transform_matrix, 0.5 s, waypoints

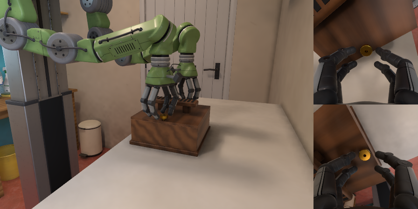R 520 -99 122, 0 0 -100, -46 -89 0, 40, tips 18 -28 146, 18 28 146, -18 28 146, -18 -28 146. L 547 123 120, 0 0 -100, -84 55 0, 40, tips 19 28 146, 18 -29 146, -18 -28 146, -18 28 146. Base. Camera 763 -740 333, -36 90 -26, 93 37 0
right matrix: 0.885 -0.465 0.001 0.520 -0.465 -0.885 -0.004 -0.099 0.003 0.003 -1.000 0.122; gripper: 0.040; thumb: 0.018 -0.028 0.146; index: 0.018 0.028 0.146; middle: -0.018 0.028 0.146; ring: -0.018 -0.028 0.146
left matrix: -0.546 -0.838 0.003 0.547 -0.838 0.546 -0.004 0.123 0.002 -0.005 -1.000 0.120; gripper: 0.040; thumb: 0.019 0.028 0.146; index: 0.018 -0.029 0.146; middle: -0.018 -0.028 0.146; ring: -0.018 0.028 0.146
base: 0.000 0.000 0.000

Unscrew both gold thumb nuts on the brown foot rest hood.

right matrix: 0.097 -0.995 0.003 0.534 -0.995 -0.097 -0.003 -0.089 0.004 -0.002 -1.000 0.122; thumb: 0.018 -0.029 0.146; index: 0.018 0.029 0.146
left matrix: -1.000 -0.005 0.005 0.554 -0.005 1.000 -0.007 0.109 -0.005 -0.007 -1.000 0.118; thumb: 0.019 0.028 0.147; middle: -0.018 -0.027 0.146
